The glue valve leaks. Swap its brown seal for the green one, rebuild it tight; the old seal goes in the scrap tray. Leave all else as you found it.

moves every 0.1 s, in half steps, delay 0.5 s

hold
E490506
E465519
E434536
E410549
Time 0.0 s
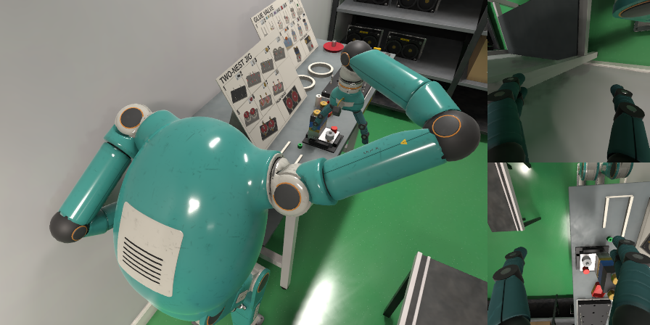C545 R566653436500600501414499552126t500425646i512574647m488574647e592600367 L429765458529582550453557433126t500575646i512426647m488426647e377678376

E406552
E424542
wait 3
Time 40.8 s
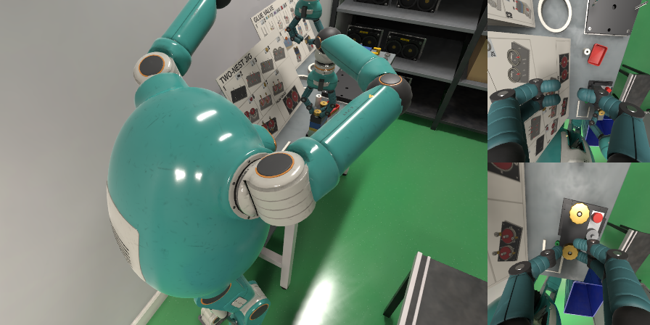C545 R553658470500600500599500484016t500483645i512515645m488517646e573598397 L548626526500600500586500449022t500520629i512481630m488481630e478574502

R509500499503386499500
R509498499503386499500e502500496
R509500499501386498500e501496498
R508500501501386498500
R508500501502386501500
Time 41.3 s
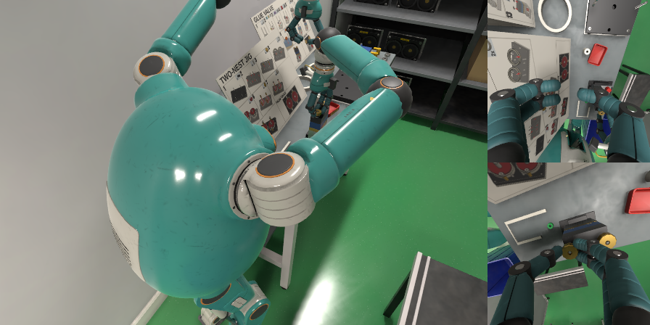C545 R553658470500600500560500580015t500483644i512514644m488517646e573600397 L548626525500600500586500449022t500520629i512481630m488481630e478574502

R509498504503386499500
R507500503503386499500e497498501
R505500504501386498500t500517493i500490497m500484494e497496503
R505500504503386499500
R505500504503386499500
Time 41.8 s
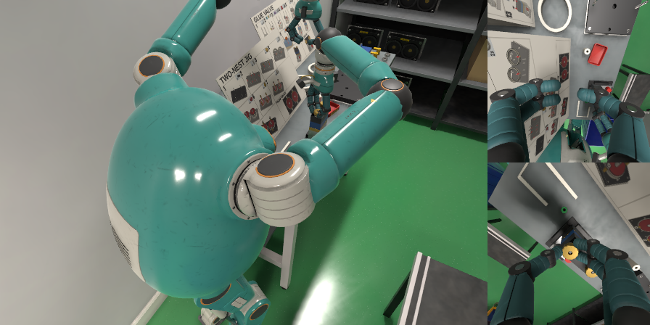C545 R554658469500600500458500591015t500484644i512515645m488517646e574601396 L548626525500600500586500449022t500520629i512481630m488481630e479574502

R502500505503386499500
R500500504501386498500e496498505
R500500504501386498500t500514494i500490496m500484494
R500500506503386499500
R500500504502386501500t500513495i500491497m500485495e497500501
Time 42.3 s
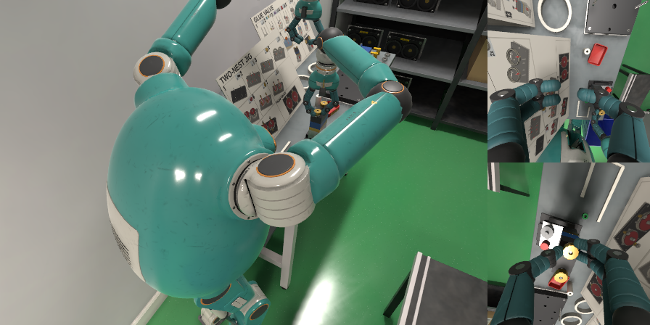C545 R554658470500600500400500506015t500484644i512515645m488518646e574602396 L548626525499600500586500449022t500520629i512481630m488481630e479574502

R498498504502386501500i500492497
R499500502503394499500t500513495
R499500502503434499500t500512495m500486495
R500500500500476500500
R502500501500496500500t500507497i500497499m500490496
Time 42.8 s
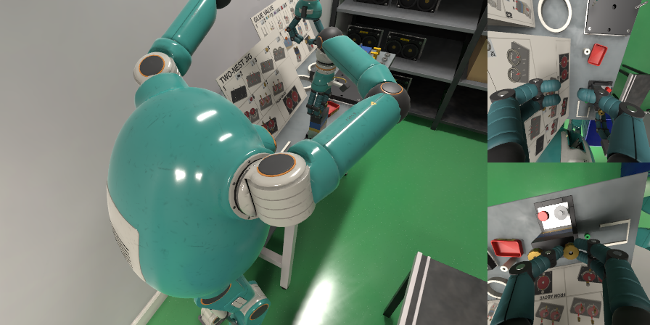C545 R554658470500600500448500415015t500484644i512515645m488518647e573603397 L549626525500600500586500449022t500520629i512481630m488481630e478574502

hold
Rt500505498i500498499m500493497
R502500501500500500500t500502500i500499500m500497500
R502498501500506500500t500499500i500501500m500501500
R502494501500544500500t500498500i500502500m500502500
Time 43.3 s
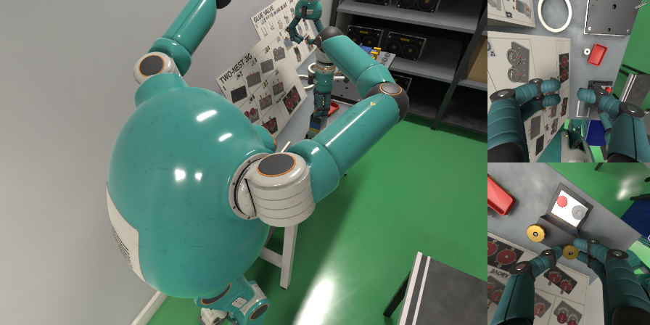C545 R554658470500600500508500400016t500484645i512515645m488518647e573603397 L548626525500600500586500449022t500520629i512481630m488481630e478574502

R502490501500586500500t500497500i500503500m500503500e501486498
R500486500498604499500t500496500i500504500m500503500
R500486500497608501500t500495500i500506500m500503499
R501492498499608502500t500496500i500505501
R502498496498608499500t500497500i500503501m500501499e503494497
R501500498497610501500
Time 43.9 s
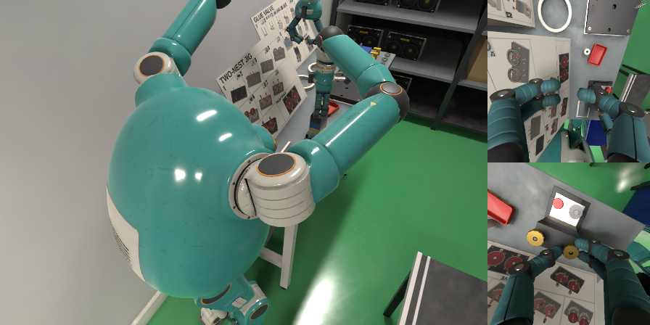C545 R554657471500600500484500401020t500482645i512517645m488521647e573603397 L549626526500600500586500449022t500520629i512481630m488481630e478574502

R500500500499610502500
R501500498500608500500t500499500e501492498
R499500497498608499500
R499498497497608501500
R498502499497608501500
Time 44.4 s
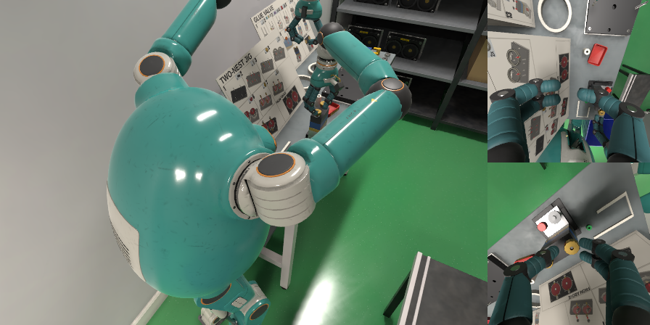C545 R555655470500600500408500462031t500476645i512523646m488524646e573600397 L549626526499600500586500449022t500520629i512481630m488481630e478574502

R498500499500610500500e501494498
R498500499500610500500
R498500499499608502500
R498502499497608501500e500494500
R498500499497608501500
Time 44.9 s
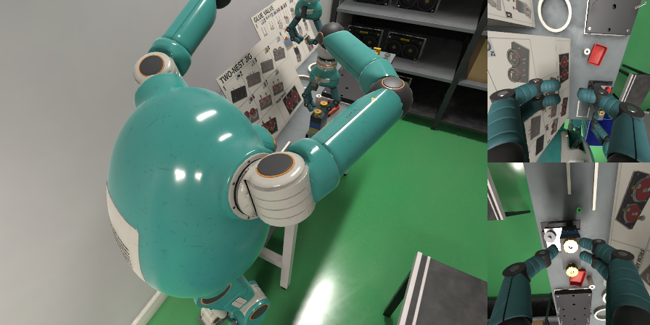C545 R555655470500600500419500559032t500475645i512523646m488524646e573599396 L549626525500600500586500449022t500520629i512481630m488481630e478574502

R499498502500610500500
R499498502500608500500e498490499
R497498501497608501500
R497500501497610501500
R499502502498608499500
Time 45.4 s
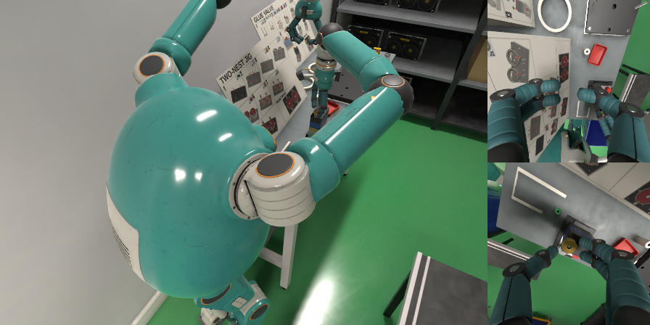C545 R554655469500600500520500598032t500475645i512523646m488524646e573598396 L549626526499600500586501449022t500520629i512481630m488481630e478574502

R502500501500608500500e500490500
R500500500500610500500
R499506502499608502500
R499512502497608501500
R501514503497610501500e497496503
